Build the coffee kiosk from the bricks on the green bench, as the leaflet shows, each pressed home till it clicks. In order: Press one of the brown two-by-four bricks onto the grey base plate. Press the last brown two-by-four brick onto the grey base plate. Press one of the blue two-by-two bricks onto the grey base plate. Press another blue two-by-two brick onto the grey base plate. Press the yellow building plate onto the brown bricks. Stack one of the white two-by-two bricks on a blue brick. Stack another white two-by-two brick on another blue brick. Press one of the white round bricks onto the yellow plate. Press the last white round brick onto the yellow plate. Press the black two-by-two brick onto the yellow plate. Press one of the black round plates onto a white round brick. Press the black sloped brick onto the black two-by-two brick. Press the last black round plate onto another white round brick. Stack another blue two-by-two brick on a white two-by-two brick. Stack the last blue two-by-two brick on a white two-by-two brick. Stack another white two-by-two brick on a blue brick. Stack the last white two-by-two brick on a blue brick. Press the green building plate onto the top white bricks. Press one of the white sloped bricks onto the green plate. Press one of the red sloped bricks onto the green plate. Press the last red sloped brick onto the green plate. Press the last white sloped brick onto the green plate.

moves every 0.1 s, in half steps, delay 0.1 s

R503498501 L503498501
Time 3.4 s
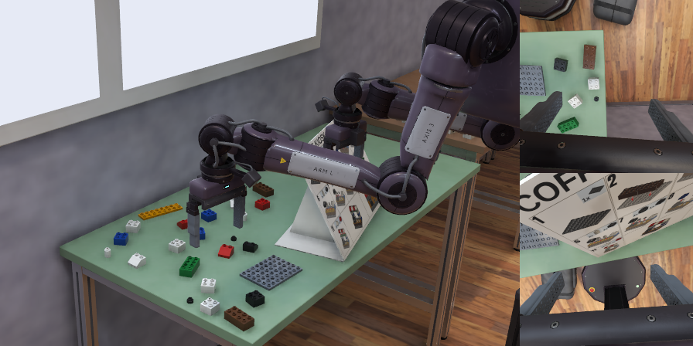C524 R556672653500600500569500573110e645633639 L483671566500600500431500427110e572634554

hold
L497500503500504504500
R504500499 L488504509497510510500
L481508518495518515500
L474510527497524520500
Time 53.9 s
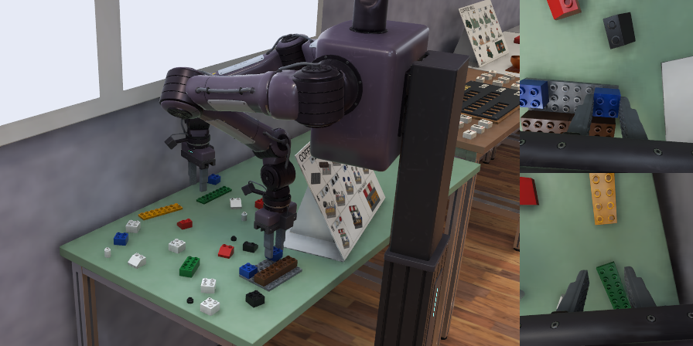C524 R461715717500600500439500579045e528614724 L515722636500600500565500576030e464608605

L501504497
L502504499
L502508499
L501514497
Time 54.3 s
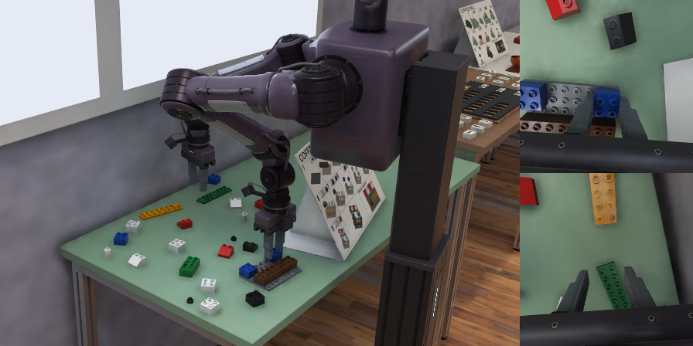C524 R461715717500600500439500579045e528614724 L515723636500600500565500576030e464609604

L501514497
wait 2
R501498497 L501504497
L501500497500500500510
L501498497
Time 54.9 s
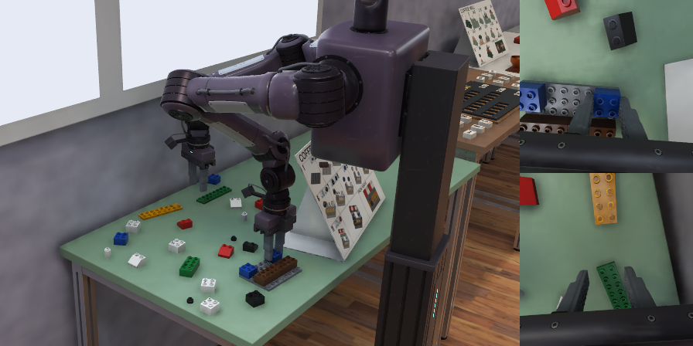C524 R461715717500600500439500579045e528614724 L515723636500600500565500576030e465609605

hold
hold
hold
hold
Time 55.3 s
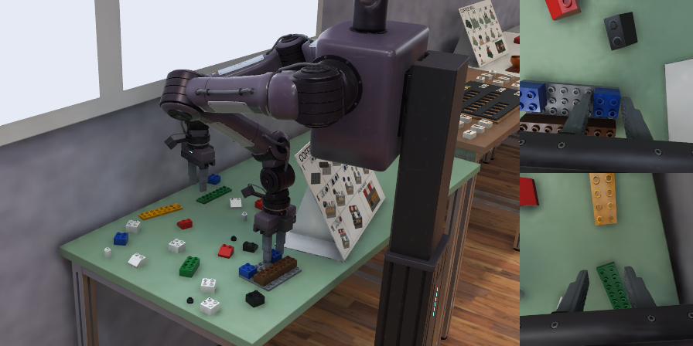C524 R461715717500600500439500579045e528614724 L515723636500600500565500576040e465609604

R500500496 L502496499
R488502488497500503500 L502484499
R473506475495500504500 L497468499
R450508457493500508500 L481464498500496500500
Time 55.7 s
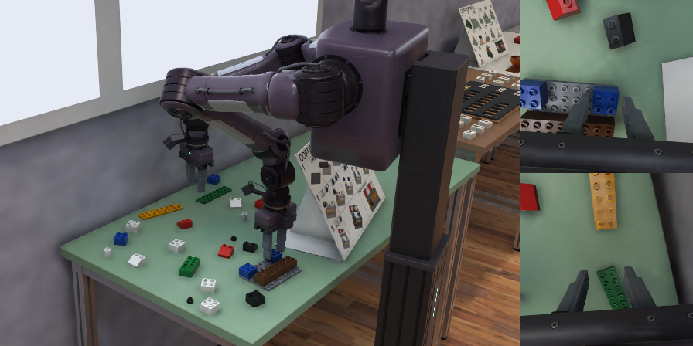C524 R459715715499600499439500579045e528615723 L515721636500600500565500576040e464608604

R430510442491500513500 L460468499500492500497
R421510437491500513500 L431476498500488500500
R423510438491500513500 L406482501500484500500e477462445
R443506451493500510500 L396486504500480500500e480470441
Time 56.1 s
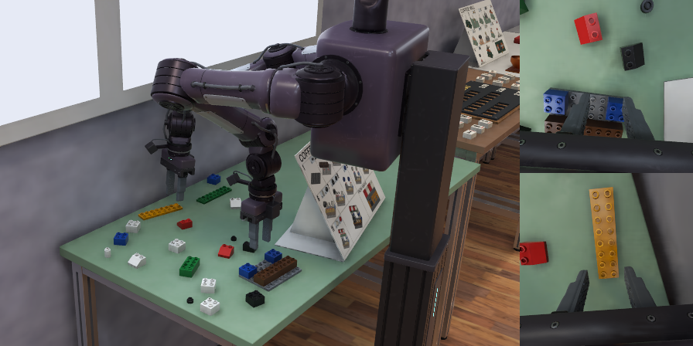C524 R443718704490599492439501579045e519618711 L504715636500600500560500580040e461602598

R466504469496500506500 L396490504500480500500e483494433
R484500485498500505500 L396494504500482500500e489502441
L398498503500482500500
L397500505501480502500
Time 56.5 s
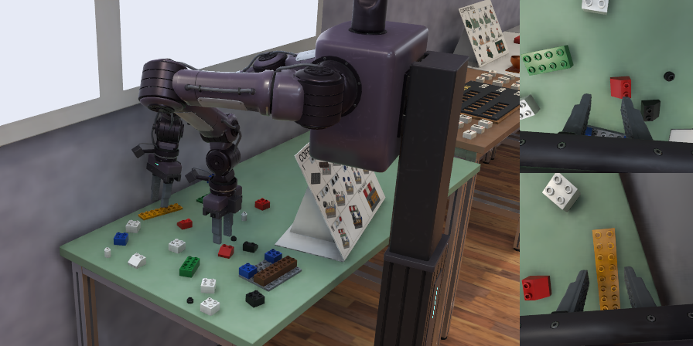C524 R435719698486598489439500579045e513621699 L480713638501600500547500588037e457599585

L395500506501480502500
L394500504500480500500
L396502504500480500500
L396504504501480502500
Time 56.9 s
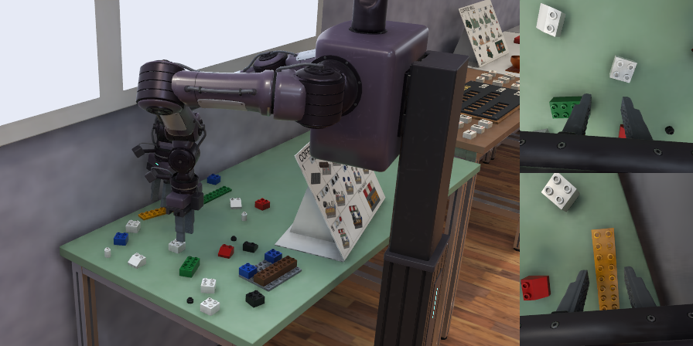C524 R435719698486598489439500579045e513621699 L456713639501600500533500594037e456598580

L396502504501482502500e501508526
L398502503500482500500
L403502505498482501500
L425502504499486503500
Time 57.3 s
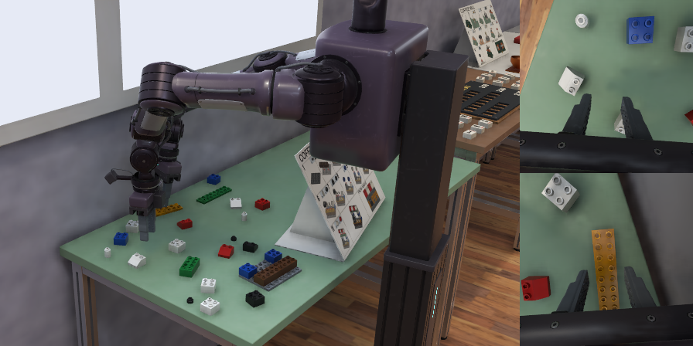C524 R435719698486598489439500579045e513620698 L433714641501600500519500598037e457600584

L451498503501490502500e506526523
L478498499e505524511
hold
hold
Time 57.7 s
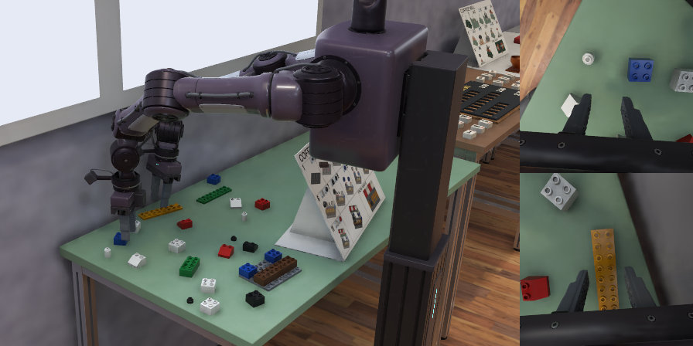C524 R435719698486598489439500579045e513621699 L423715641501600500513500599037e458604588

hold
hold
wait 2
L504500500
hold
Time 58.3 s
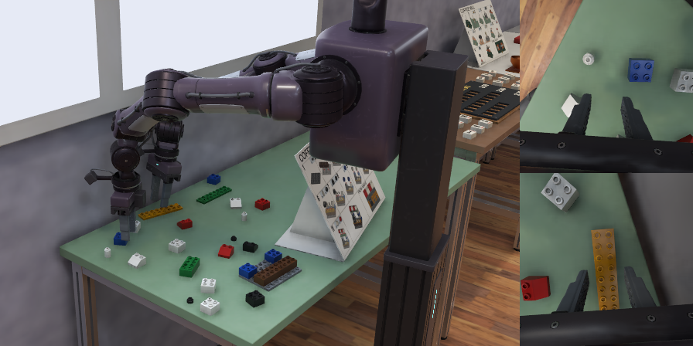C524 R435719698486598489439500579045e513620698 L423715641500600500513500599037e458604588

R508496498
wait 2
R508512498 L513498490500502500500
R509526500e491520451 L525498478500504500507
R508530498e495524450 L542498457500510500500
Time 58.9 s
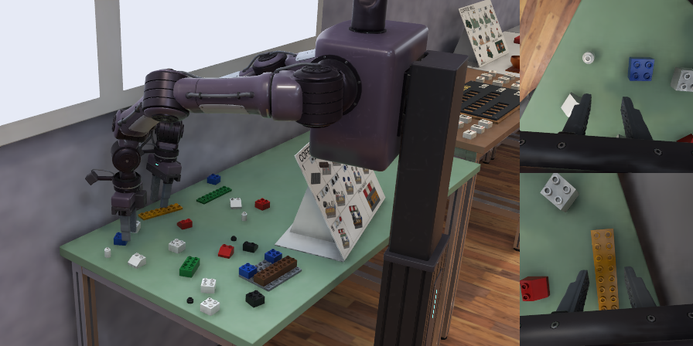C524 R435721699486598489439500579045e513621696 L424715641500600500514500599037e458604587

R508522498501502502460e496524453 L558500438500514500500
R509508496501500502460e500514471 L567500430500516500500
R510500498500500500460e500504491 L571500428500516500500
Re500502500 L572500427500516500500e504498423
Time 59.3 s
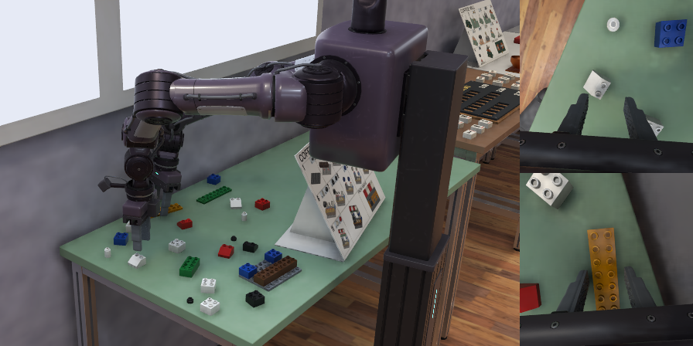C524 R435726698486598489439500579045e512625688 L435715629500600500523500597044e456601572

R509496500500500500466 L571502430500518500500e512508420
R509496500 L571502428500518500500e517518422
L571502428499516498500e522514422
L572504427500516500500e525508429
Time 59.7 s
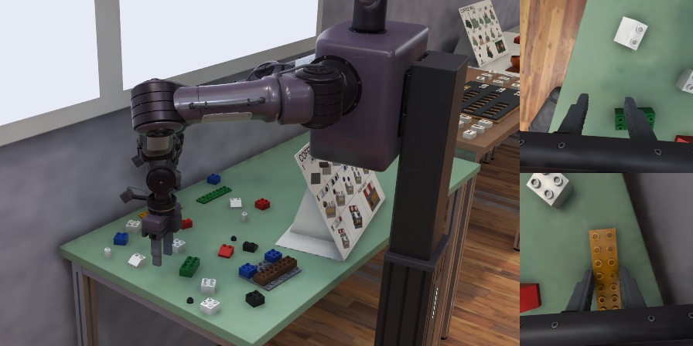C524 R435726698486598489439500579031e512625688 L450716612500600500536500593044e458601553

L573504429500518500500e531510429
L571504428500518500500e539516427
R511494499 L569506429500516500500e547518424
R514480496 L568510432498516501500e548518427
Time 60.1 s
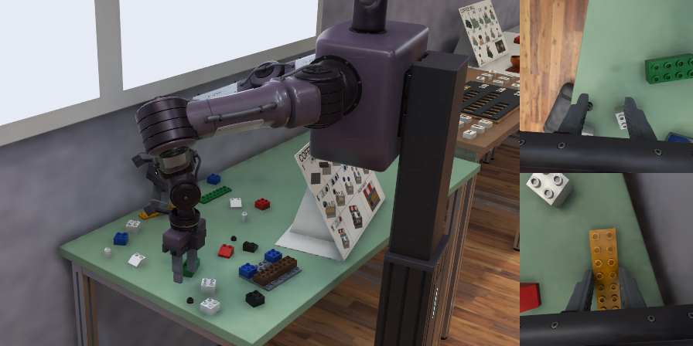C524 R435726698486598489439500579031e512625688 L465717596500600501548500588044e465603535

R517462488 L563510436497516499500
R528458470498498501500 L545508455499512498500
R543464450498496501500 L530508473500506500500e527508472
R553472429500494500500 L518506485
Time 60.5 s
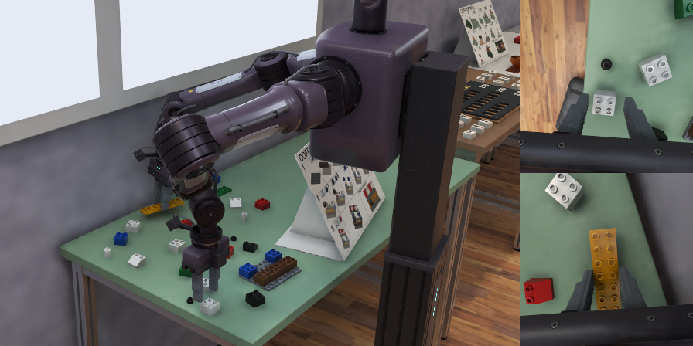C524 R437721695486598490439499579031e516621703 L477719582500600500557500582044e475605522

R559478418499494498500e522490538
R566484417497494499500e519496531
R570486422499494498500e517502523
R576488426499494498500e514506516
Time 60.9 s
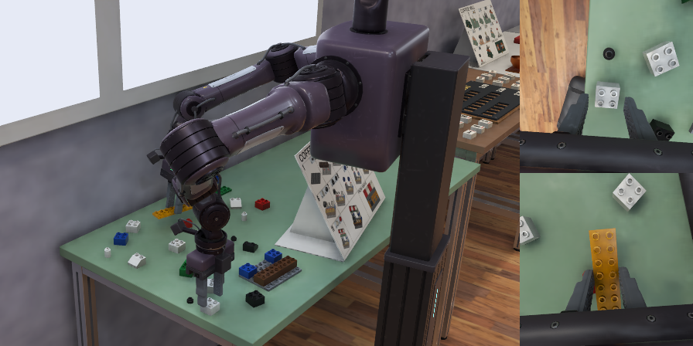C524 R449716679486598489436499577031e522619715 L479720580500600500558500582044e477607519

R577492428499494498500e511508510 L503498503500502500500
R575494428498494501500e509512505
R572494427500494500500e504512498
R572494426500494500500e497514488
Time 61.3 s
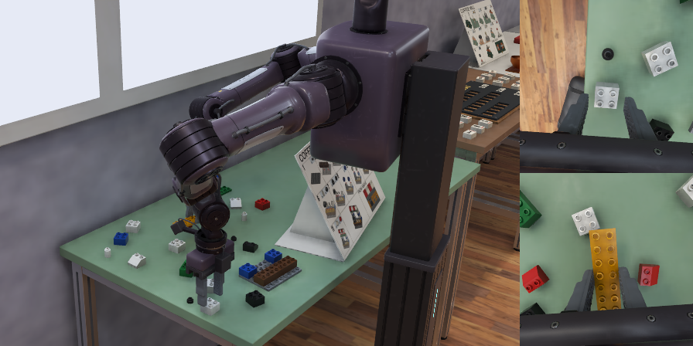C524 R465714662486598488433500574031e525620718 L479720581500600500559500581044e477607519

R570496422e492514482
R568498423499496498500
R567500421499494498500e482514466
R568500423500494500500e481512463
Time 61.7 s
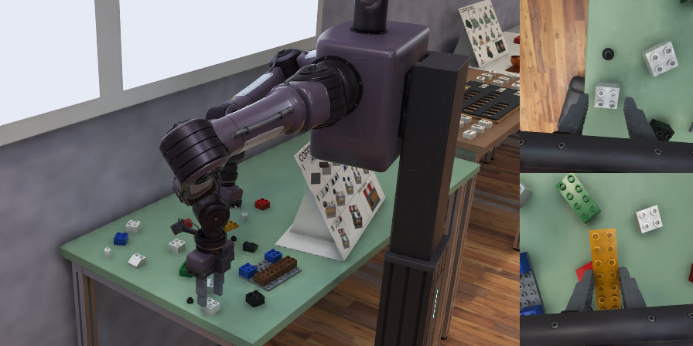C524 R479713645487598488430500571031e524623715 L479720581500600500559500581044e477607519

R572500427500494500500e483514462
R578502436500494500500e488518464
R586506443500494500500e493524466
R590508452500494500500e497526470
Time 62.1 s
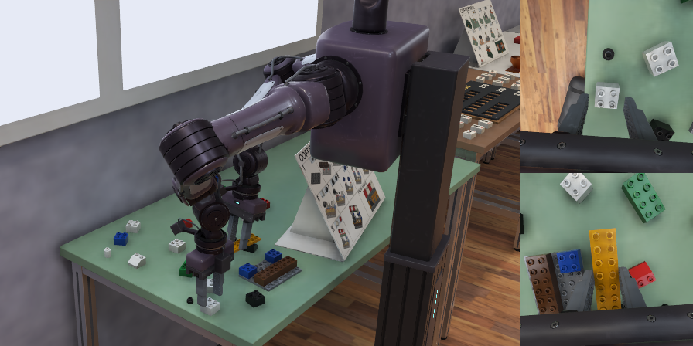C524 R494714628488598487427500568031e520627707 L479720581500600500559500581044e477607519

R593510462500494500500e502528475
R578512473e504524480
R556516483499498498500e505520487
R532510492e504512494
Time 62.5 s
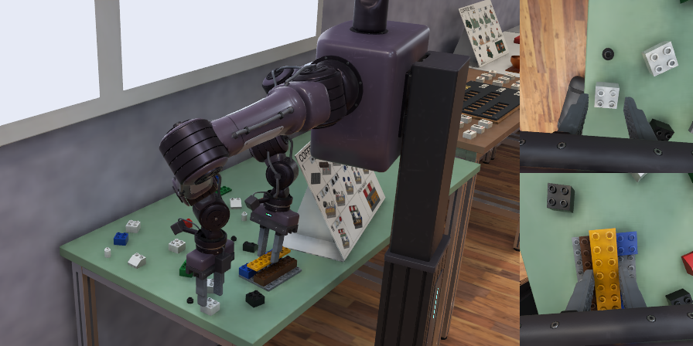C524 R513716619488598487424499566031e520632701 L479720581500600500559500581044e477607520

Re499502498
R503500501
hold
hold
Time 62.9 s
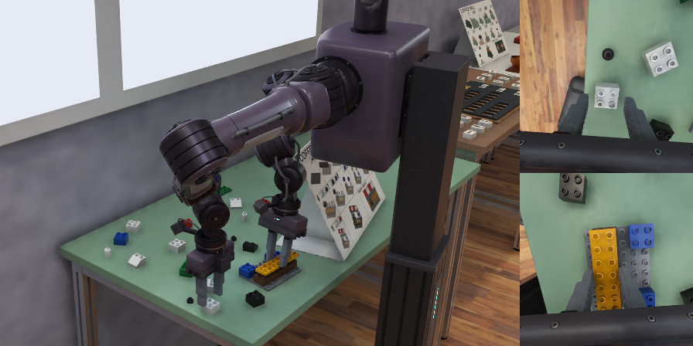C524 R516717618489598486424500565031e520634700 L479720581500600500559500581044e477607520

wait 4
R502500504
R502500505
R502500504
hold
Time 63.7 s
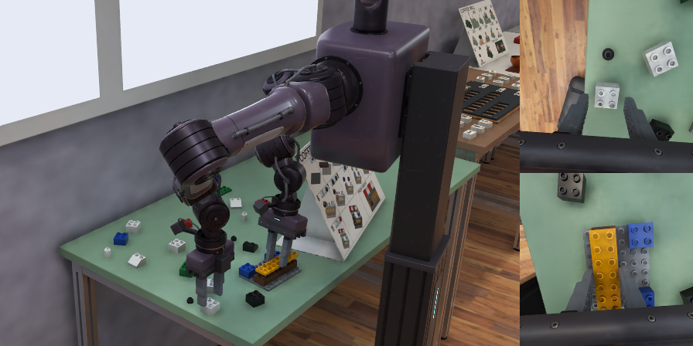C524 R516718618489598486424500565031e520634700 L479720581500600500559500581044e477607520

hold
R501500497501500502500
R498502496
R499502498
R500502500
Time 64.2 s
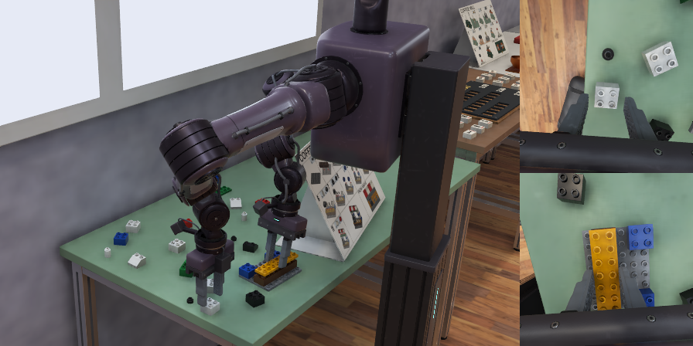C524 R516718618488598487424500565031e520634700 L479720581500600500559500581044e477607520

R503504501
R503504501
R503504501
hold
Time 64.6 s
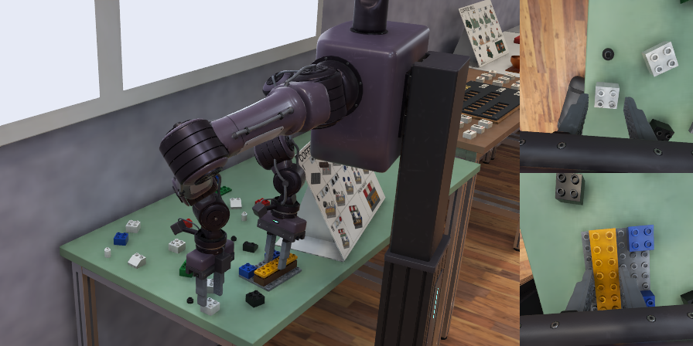C524 R515719618488598487424500565031e520634700 L479720581500600500559500581044e477607520

R503504501
R503508501
hold
hold
R503504501
R503500501500500500510
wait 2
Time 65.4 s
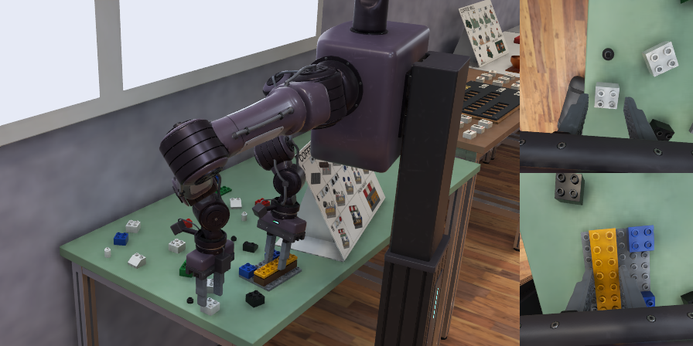C524 R515719618488598487424500565031e520635700 L479720581500600500559500581044e477607520

hold
hold
R503498501
R503496501502500499500
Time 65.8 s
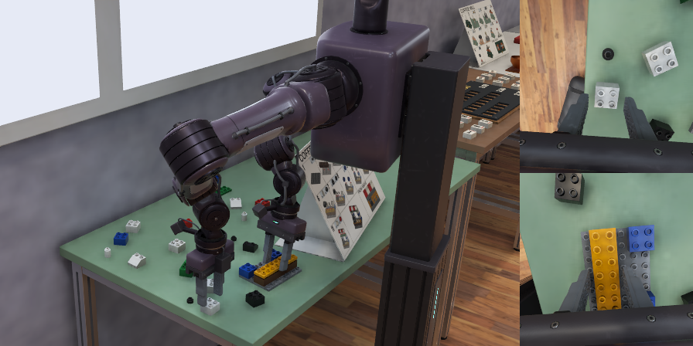C524 R515719618488598487424500565041e521635700 L479720581500600500559500581044e477607519

R503492503506500495500
R506486504513500490500e475478465
R507486506518500485500e465466452
R505492506518500485500e467464451
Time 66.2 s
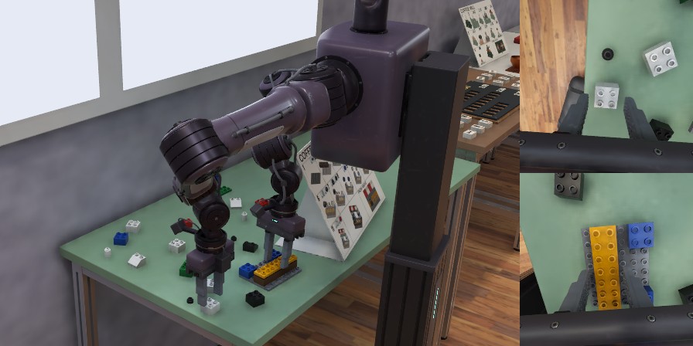C524 R516717618494600493424500565041e518633696 L479720581500600500559500581044e477607520

R504496505511500491500e480476470
hold
hold
R503500503500500500470
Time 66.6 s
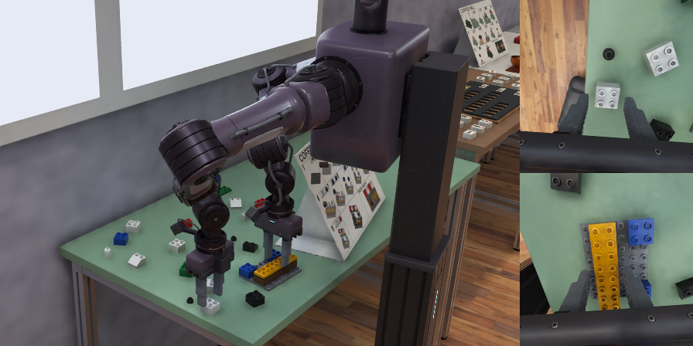C524 R516717619500600500424500565041e513628689 L479720580500600500558500581044e477607520

hold
hold
R502498499
hold
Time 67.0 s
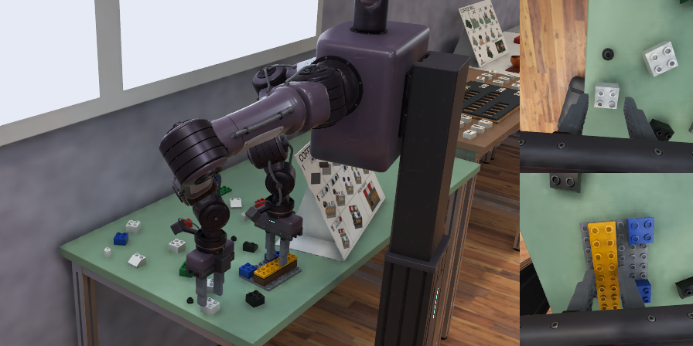C524 R517717619500600500424500565021e513628689 L479720581500600500559500581044e477607520

hold
hold
R503504501
R503508501e496492495
R503514501e492486493
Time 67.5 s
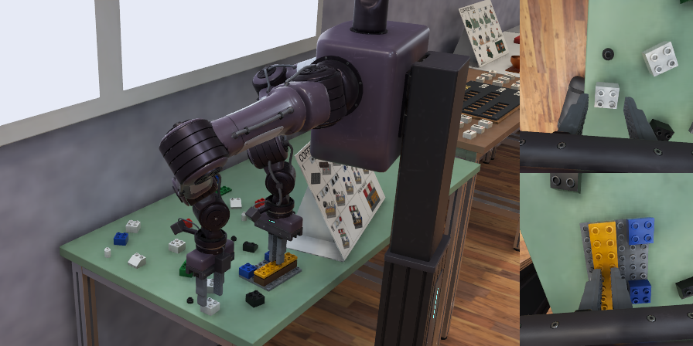C524 R517717619500600500424500565011e513628689 L479720581500600500559500581044e477607520

R501520502e494490492
R501526502
R501532502
R501534502
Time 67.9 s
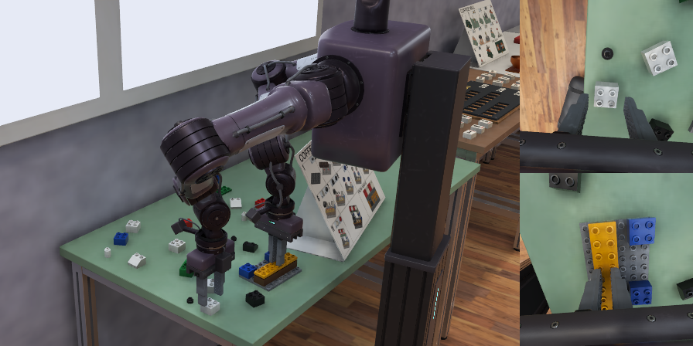C524 R517718619500600500424500565011e512625688 L479720581500600500559500581044e476607520

R501530502
hold
hold
R503512501 L500510500
R503492501 L500520500
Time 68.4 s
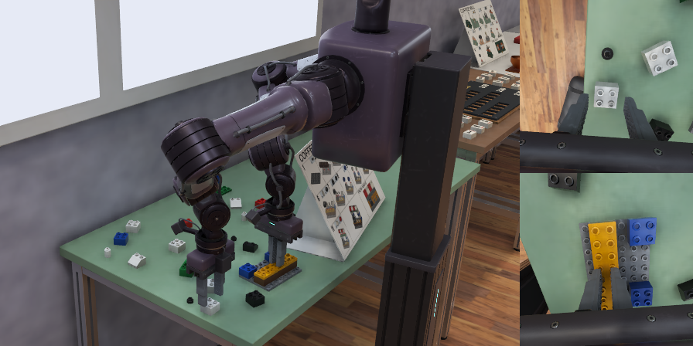C524 R517718619500600500424500565011e512625688 L479720581500600500559500581044e476607520

R503464501e486462498 L502520499
R503438503e475424494 L503516503501500502460
R503420507e475404498 L505510502501500502460
R500410515e482396508 L504502500500500500460
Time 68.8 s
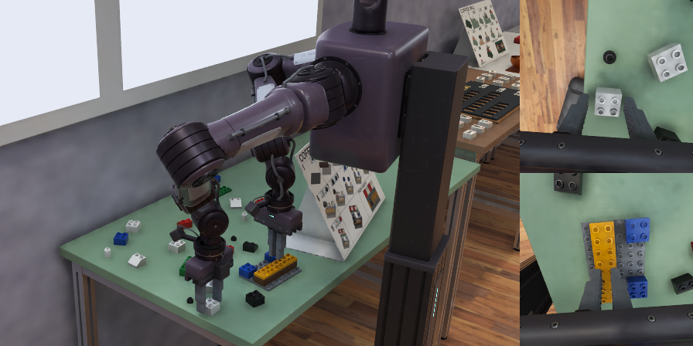C524 R516711619500600500424500565011e509617687 L479725581500600500558500581044e475609521

R494410531e494398520 L502498499500500500462
R489416544500500500518e506396537
R485434559e519420555
R480456573e528452571
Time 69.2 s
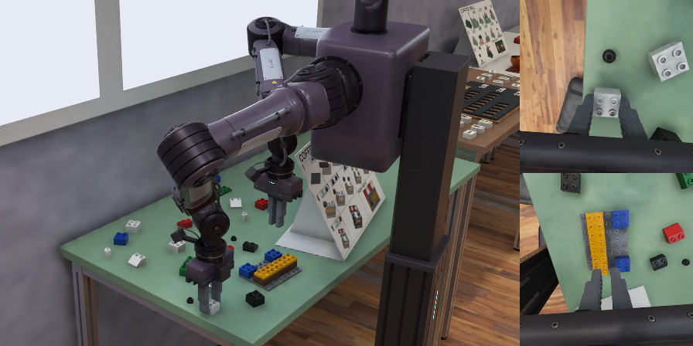C524 R515692625500600500424500565011e507594692 L479725580500600500559500581030e475609521

R476476586
R473492594
R473508596
R473520596 L503496503
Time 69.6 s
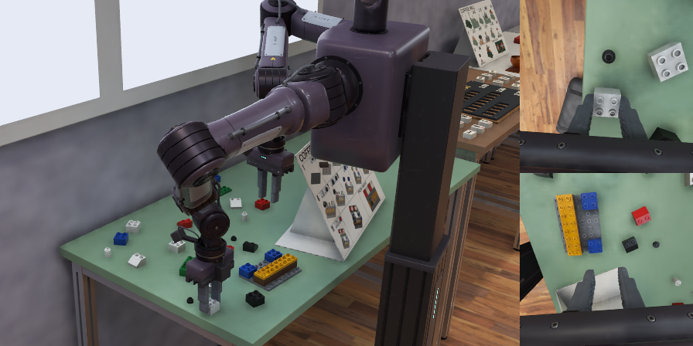C524 R510686643500600499424500565029e516587710 L479725581500600500559500581030e475609521

R472532597 L508478507
R473542596e544508553 L513458518500502500500
R473546596 L522454538
R473550596 L531462558498504501500
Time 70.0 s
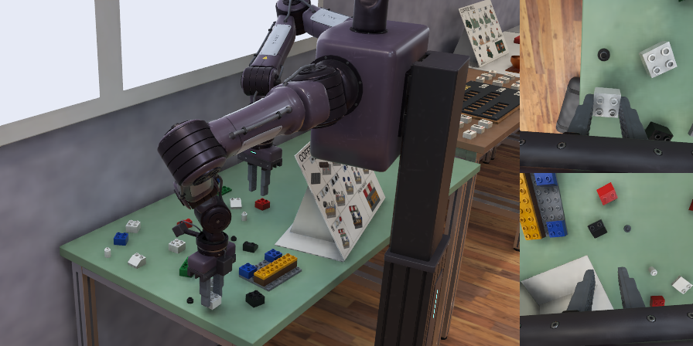C524 R504693664500600500424500565029e527588725 L480720582500600501559499581030e476607521

R475562590 L540472574498506501500
R477570579e523542522 L545480585500506500500
R483572563e519554518 L548488586500504500500e445526611
R488568550e517556512 L548494586500504500500
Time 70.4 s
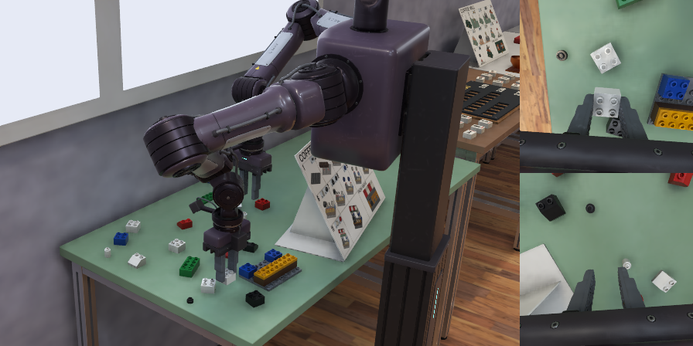C524 R498706684500600500424501565029e535594732 L488714598500600500562500579030e466611535

R493556534e511550506 L544500577500506500500
R496540520e504536500 L537508562
R499522507e502520499 L526514543500502500500
L515516524
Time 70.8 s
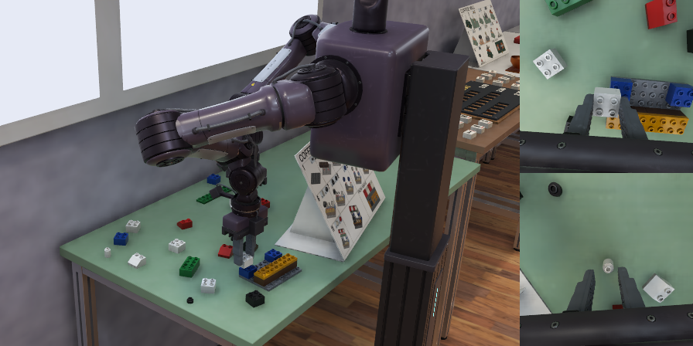C524 R496719692500600500424501565029e538604734 L498714614500600500564500577030e459616558

L507510510502502499500
hold
hold
L502498499
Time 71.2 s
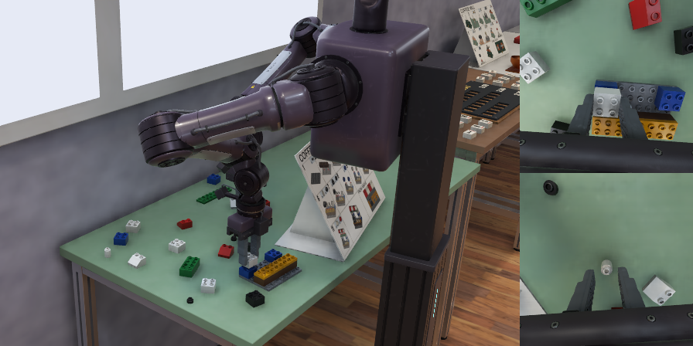C524 R496720692500600500424500565029e538605734 L500716618500600500565500576030e459618563

hold
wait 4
R501498497 L501500497
hold
R501498497
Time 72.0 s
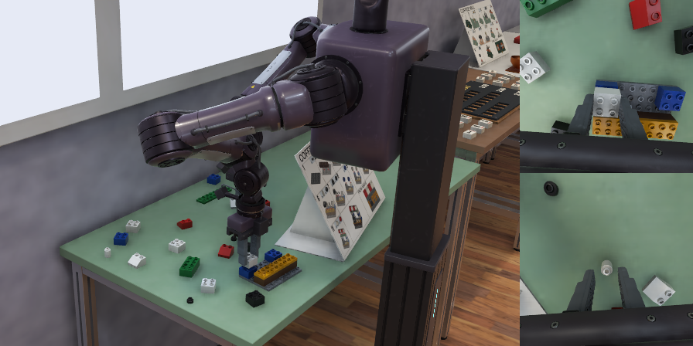C524 R496720692500600500424500565029e538605734 L500716618500600500565500576030e459618562

hold
hold
L502502499
L501506497
L501506497
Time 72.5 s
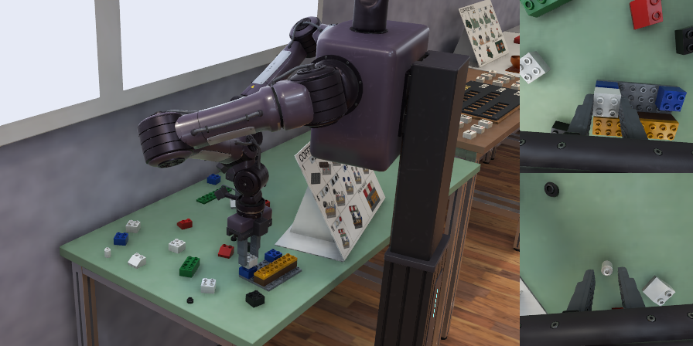C524 R496720692500600500424500565029e538605734 L500717617500600500565500576030e459619562

L502504499
L502504499
L502504499
L502508499
